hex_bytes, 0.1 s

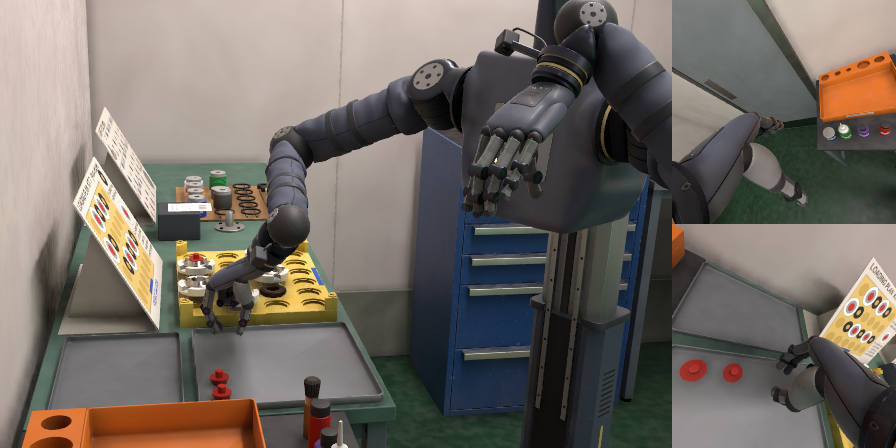R -171 620 1446, 0 100 0, -97 0 25, 25, tips 15 27 124, 24 67 126, 6 67 126, -9 40 66, -21 39 59. L 208 251 1000, 0 100 0, 76 0 65, 96, tips 15 12 123, 21 -106 124, 4 -106 125, -13 -107 122, -28 -104 102. Base. Camera 1524, 1 28 96, 100 -3 0

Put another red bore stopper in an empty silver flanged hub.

8E07DF83581980C7E6BB0800800800800800800800800800800800800800800800800800800800800800000800800800800800800800800800800800800800800800800800800
